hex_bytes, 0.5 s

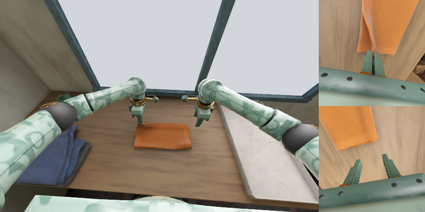R 194 511 337, 0 100 0, 6 0 100, 50. L -102 541 343, -1 96 -27, -6 -27 -96, 3. Base. Head 3 50. Camera 1403, 0 77 64, 100 0 0

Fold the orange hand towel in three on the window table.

8008008008008008008C187199673C83F7FB801FFE800800800800800
